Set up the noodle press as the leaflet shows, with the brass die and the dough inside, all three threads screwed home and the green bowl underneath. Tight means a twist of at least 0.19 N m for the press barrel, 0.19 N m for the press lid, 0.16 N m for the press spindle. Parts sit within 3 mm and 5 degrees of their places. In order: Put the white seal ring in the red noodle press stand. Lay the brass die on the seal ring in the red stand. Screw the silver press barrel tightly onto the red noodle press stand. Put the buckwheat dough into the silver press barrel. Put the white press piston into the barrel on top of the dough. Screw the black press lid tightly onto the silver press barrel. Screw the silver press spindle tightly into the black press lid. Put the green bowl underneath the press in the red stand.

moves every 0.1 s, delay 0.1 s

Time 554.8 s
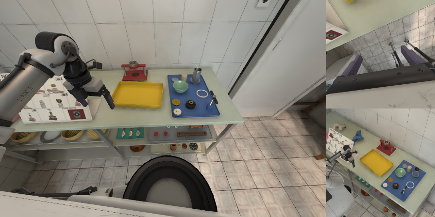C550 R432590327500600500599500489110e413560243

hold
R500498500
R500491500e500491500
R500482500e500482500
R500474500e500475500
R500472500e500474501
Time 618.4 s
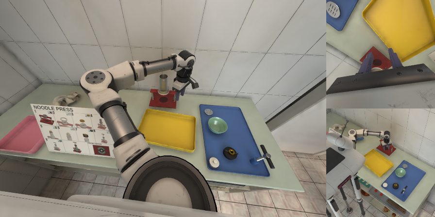C550 R528622364499600501436500423038e449559320

R532522444e506504505
R532522444e512505509
R532522444e514505511
R532522444e520505514
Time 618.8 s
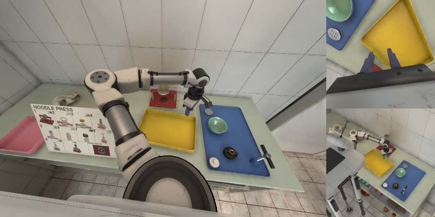C550 R541631342500600500436500423038e453561323

R532522444e527506517
R532521444e532507519
R531521444e538509520
R531521444e544510520
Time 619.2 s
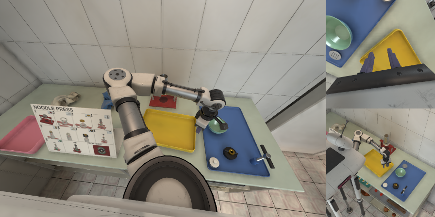C550 R553640319500600500436500423038e465564330

R531521444e552511519
R532521446
R530521449
R526522455
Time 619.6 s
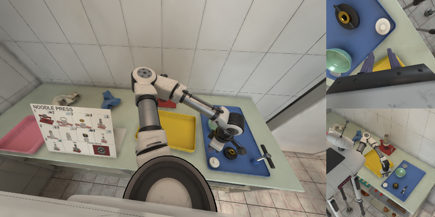C550 R566648297500600500436500423038e487568337

R517524470
R508523485
R502515496e509507500
R501506499
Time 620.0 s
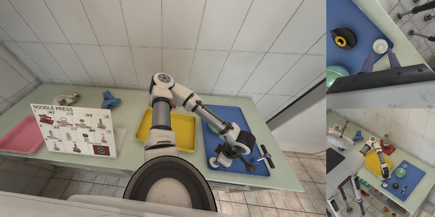C550 R570656289500600500436500423038e499575339

hold
hold
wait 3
R500509500
R500517501
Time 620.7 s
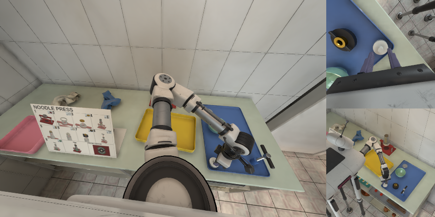C550 R571657289500600500436500423038e499575339

R500521500
R500518501
R499511500
hold
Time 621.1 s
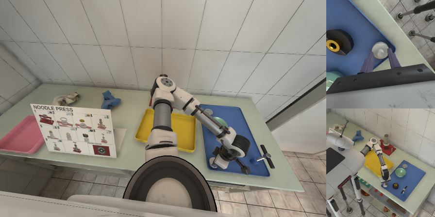C550 R571665289500600500436500423038e500580339

hold
R501500500500500500493
hold
R500500500
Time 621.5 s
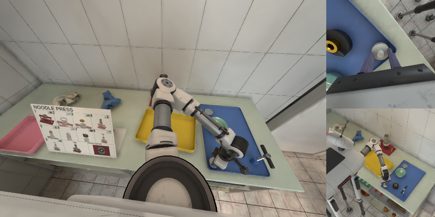C550 R571665289500600500436500423038e500580339

hold
R500500500500500500493
R500500500500500500493
R500500500500500500493
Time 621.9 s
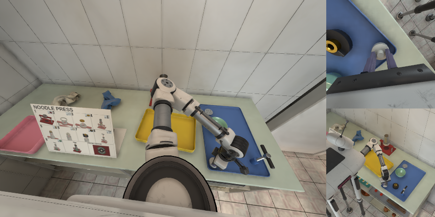C550 R570665289500600500436500423024e500580339

R500500500500500500493
R500500500500500500493
hold
R500500500500500500493
hold
R500498500500500500493
R500488500
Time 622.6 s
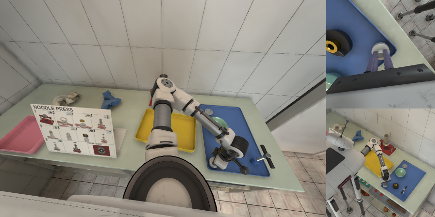C550 R570665289500600500436500423017e500580339

R500476500
R500469500e497479499
R500471500
R500482500
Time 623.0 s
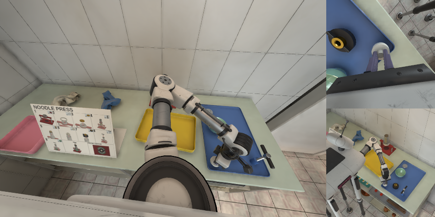C550 R571656289500600500436500423017e498573339

R500493500
hold
hold
hold
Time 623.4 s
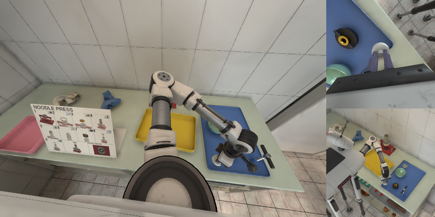C550 R571652289500600500436500423017e498572339

hold
hold
R500501500
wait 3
R495496509
R489491519
